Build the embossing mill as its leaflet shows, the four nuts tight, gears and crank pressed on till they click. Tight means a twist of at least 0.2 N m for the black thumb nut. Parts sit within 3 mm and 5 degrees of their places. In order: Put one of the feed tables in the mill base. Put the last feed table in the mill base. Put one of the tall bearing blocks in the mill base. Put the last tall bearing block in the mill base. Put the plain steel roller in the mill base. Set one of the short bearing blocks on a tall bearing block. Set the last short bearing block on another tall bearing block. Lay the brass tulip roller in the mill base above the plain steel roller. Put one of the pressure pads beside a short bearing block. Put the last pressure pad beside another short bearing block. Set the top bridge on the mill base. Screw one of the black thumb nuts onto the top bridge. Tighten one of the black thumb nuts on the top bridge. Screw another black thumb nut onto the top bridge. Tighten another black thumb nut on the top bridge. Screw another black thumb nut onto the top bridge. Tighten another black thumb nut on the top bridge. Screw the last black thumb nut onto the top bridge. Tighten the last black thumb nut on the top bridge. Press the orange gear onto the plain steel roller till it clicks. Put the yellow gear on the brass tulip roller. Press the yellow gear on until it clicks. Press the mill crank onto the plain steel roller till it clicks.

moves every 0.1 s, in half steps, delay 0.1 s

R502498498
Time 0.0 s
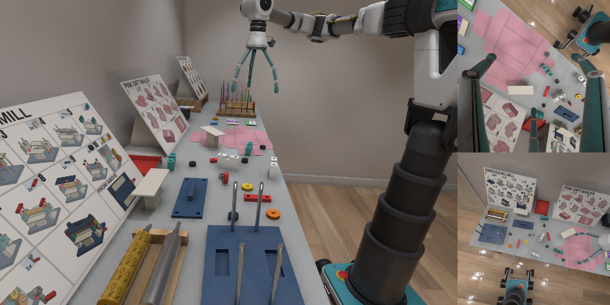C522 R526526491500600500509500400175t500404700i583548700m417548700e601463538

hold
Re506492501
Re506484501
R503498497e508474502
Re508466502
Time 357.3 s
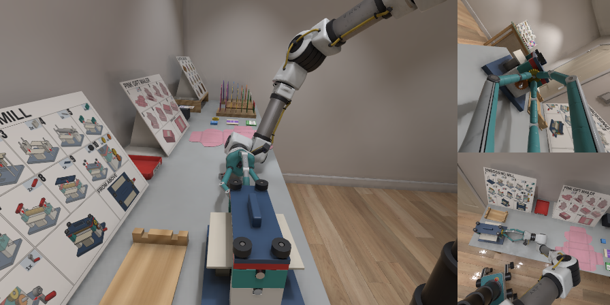C522 R513564357503499400413450498013t500487699i512507699m489506699e562490446

hold
hold
Rm498501500
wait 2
R504496497m498501501
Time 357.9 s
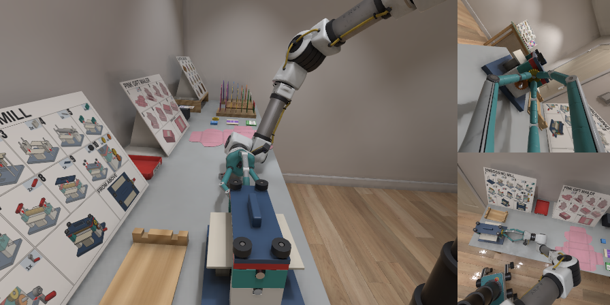C522 R513564357503499400413450498013t500487699i512507699m489507699e562490446

R503496504
Rt500498501
R503498504
R503498504t500500501
Rt500501500m501500500
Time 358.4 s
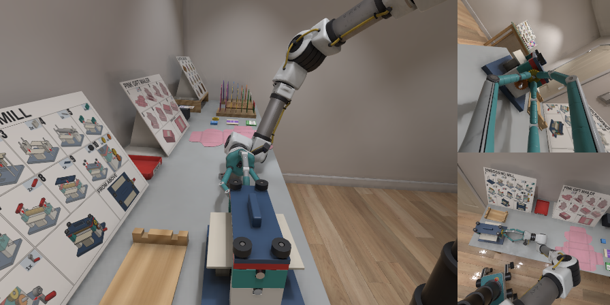C522 R513564358503499400413450498015t500486700i512507699m487507700e562490446

hold
hold
Rt500498500i502501500m498501500
Rt500492500i507504500m493504500
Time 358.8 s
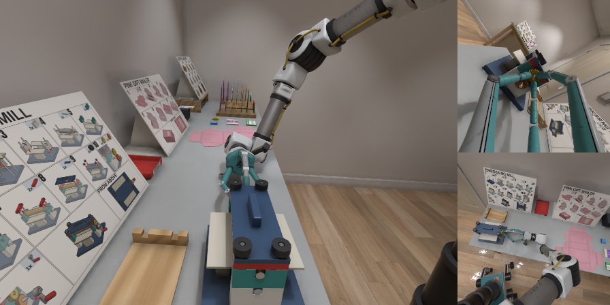C522 R513564358503499400413450498014t500487700i512507699m488507700e562490446

Rt500488500i510506500m490506500
hold
Rm496502500
hold
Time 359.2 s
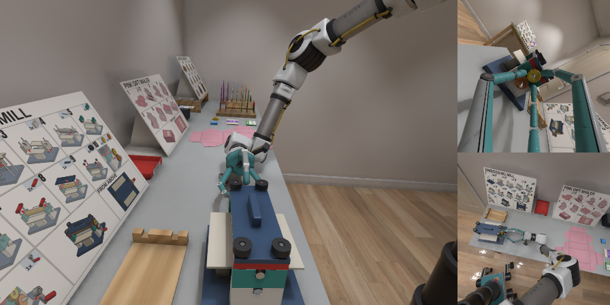C522 R513564358503499400413450498037t500475700i522512700m478513700e562490446

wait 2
R504496497
R502496492
R503496486
R502498483
R504498484
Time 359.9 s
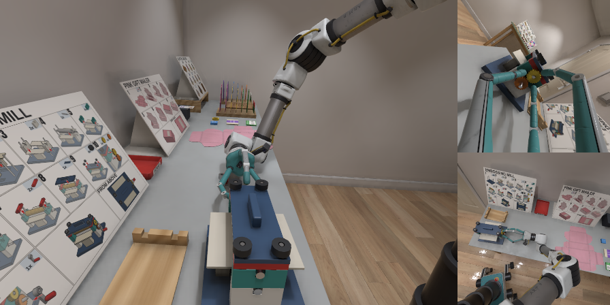C522 R513564357503499400413450498038t500474700i522513700m478513700e562490446

hold
hold
hold
hold
Rt500504500i498499500m503498500
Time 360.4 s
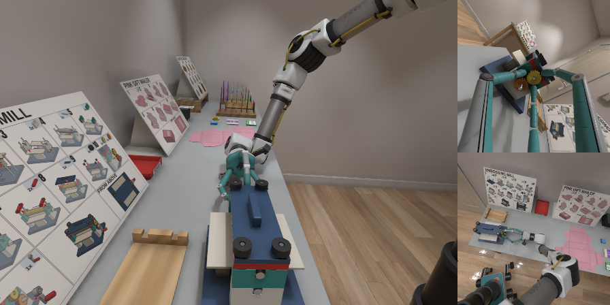C522 R514564356503499400413450498038t500474700i522513700m478513700e562490446

Rt500506500i496497500m505497500
Rt500506500
Rt500505500i496498500m505497500
Rt500503499i497499499m504498499
Rt500505498i494497498m506496498
hold
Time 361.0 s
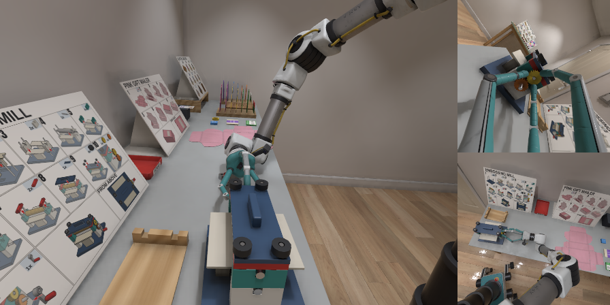C522 R514564356503499400413450498029t500480700i519511700m482511700e562490446

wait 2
R501496503
R502496505
R501496510
R502496513
R503498515
R503498515e496500495
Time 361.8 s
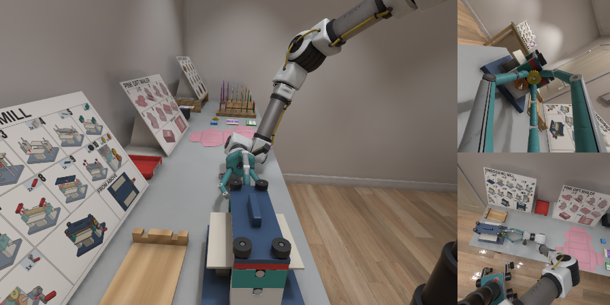C522 R514564357503499400413450498029t500480700i519511699m481510700e562490446

R502498513i496497499m507497498
Rt500503500i497498500m504498499
Ri498499500
Rt500498501i501501501m498501501
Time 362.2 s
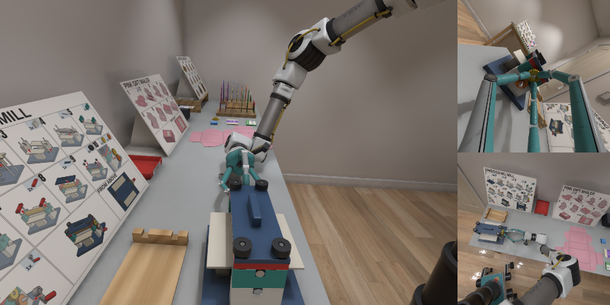C522 R513564359503499400413450498017t500485698i514508698m488507698e562490446

hold
R503496499
R503496504t500497501i503502501m496502501
R502496526t500491500i508504500m492505500
R501498553502500505500t500490500i509505500m491505500
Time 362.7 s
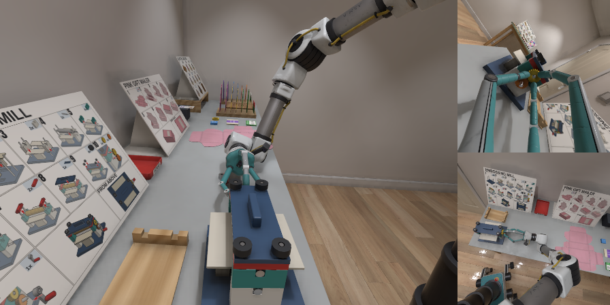C522 R513564359503499400413450498022t500482700i515509699m485508699e562490446

R498496570507500517500
R497494573512500532500
R493490562521496550500
R491490550526494564500
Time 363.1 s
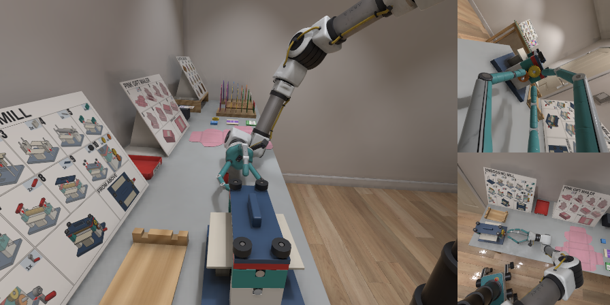C522 R513564368503502400417444497042t500472700i524514699m477513699e563487449

R491488538530490575500
R491488534530486578500
R492488532532482579500
R492488532532480579500
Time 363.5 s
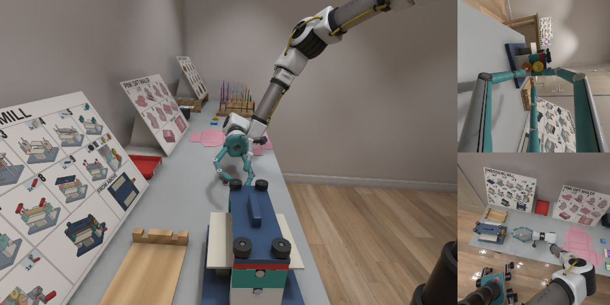C522 R511565375504518402443419483042t500472700i524514699m476513699e565479455

R492488532532476579500
R490488531531472576500
R490488531532468575500
R490488531532464572500
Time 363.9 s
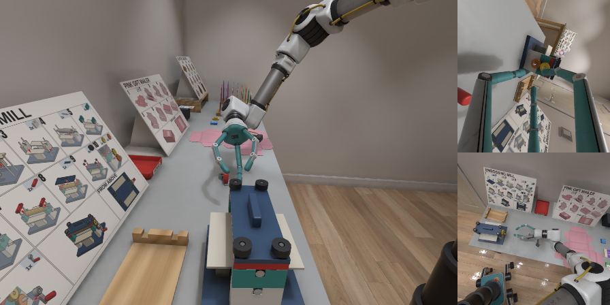C522 R510564381504537407484408463042t500472700i524514699m476513699e568470460

R493488530532460572500
R490488531532458570500
R491488529532454567500
R491490529533452566500
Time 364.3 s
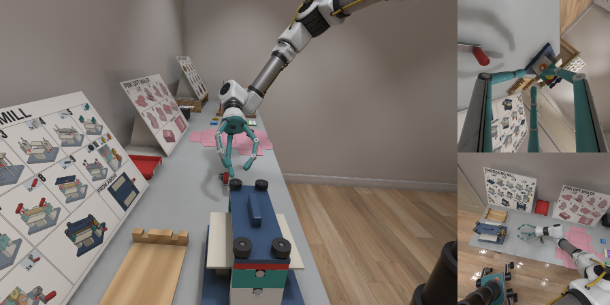C522 R508564387504554416528418449042t500472700i524514699m476513699e570462463

R491490529532448563500
R491490529533446561500
R491490529533442557500
R489490528532440554500
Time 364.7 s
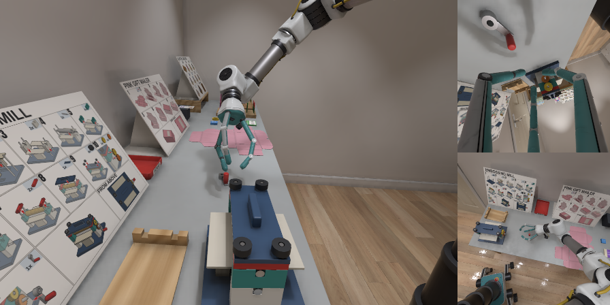C522 R506564392504569428566444450042t500472700i524514699m476513699e571457465

R492490527531438551500
R492490527532436549500
R492490527532434545500
R489492528534430541500
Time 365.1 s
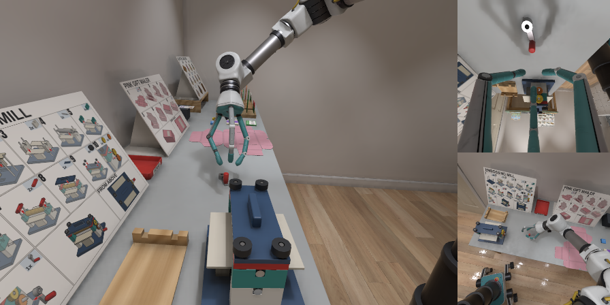C522 R505564398504582442592475470042t500472700i524514699m476513699e572453466

R490492527534428539500
R490492527534428534500
R490492527533426532500
R490492527533424527500
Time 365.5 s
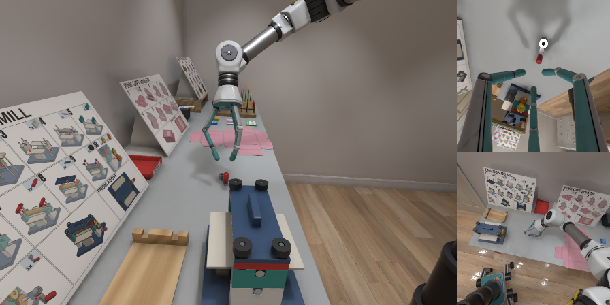C522 R503564403503591460600499505042t500472700i524514699m476513699e571452465

R490494527535424524500
R490494527534424521500
R491500525532428517500
R492506523527434513500
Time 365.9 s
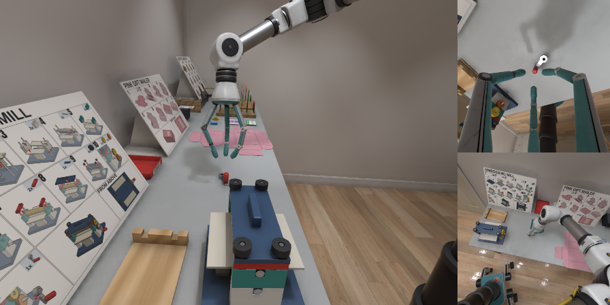C522 R501564409503598478589508546042t500472700i524514699m476513699e569453464

R496524516521450507500
R498536508516468504500
R500532504
Re489508492
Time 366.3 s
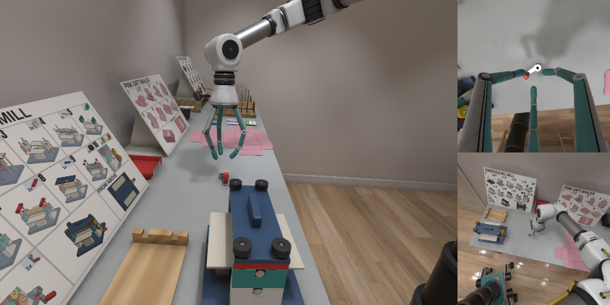C522 R500567413502600491570505571042t500472700i524514699m476513699e566455462

hold
R503500499500498500500
hold
hold
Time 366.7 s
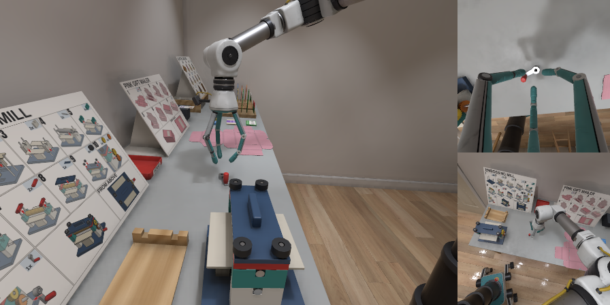C522 R500570414502600493568503573042t500472700i524514699m476513699e565456461

hold
R504516502
R504536502499498502500
R505558503
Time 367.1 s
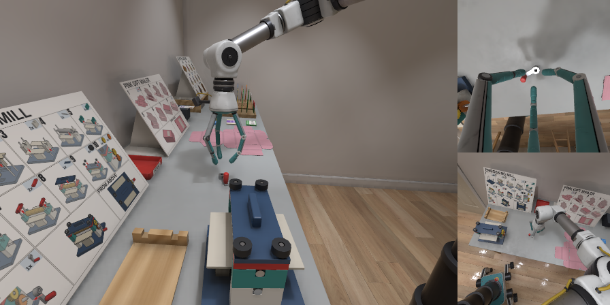C522 R500571414503600493568503573042t500472700i524514699m476513699e565456461

R504566502
R503562499502498501500
R503548499
R504530497
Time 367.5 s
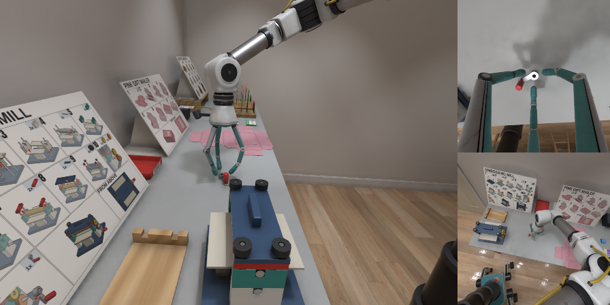C522 R500581414502600493567504574042t500472700i524514699m476513699e563460459

hold
hold
hold
hold
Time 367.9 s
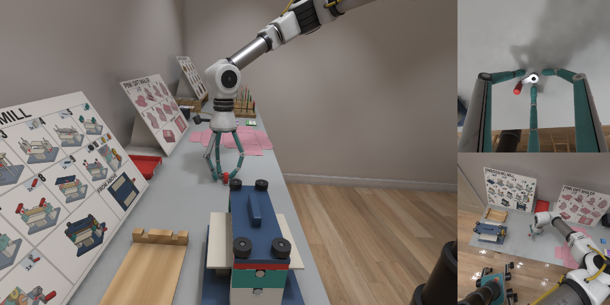C522 R500584414502600494567503574042t500472700i524514699m476513699e562462458

Rt500503500i498499500m502499500
Rt500505500i496498500m504498500
Rt500505500
Rt500505500i496498500m504498500
Rt500505500i496498500m504498500
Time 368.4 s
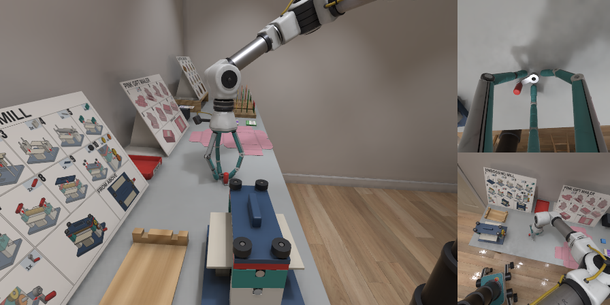C522 R500584414502600494567503574033t500478700i520512699m480512699e562462458

Rt500505500i496498500m504498500
Rt500505500i496498500m504498500
Rt500505500i496498500m504498500
Rt500505500i496498500m504498500
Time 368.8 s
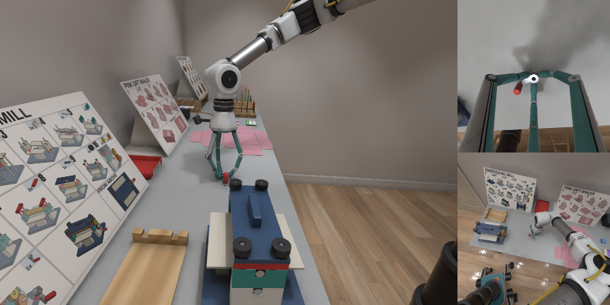C522 R500584414502600494567503574021t500484700i516509699m485509699e562462458

Rt500501500i496497500m504498500
Rt500504498i496497498m504497498
Rt500511496i487492495m513492495
Rt500519493i478488490m521487490
Rt500519493i477487490m524486490
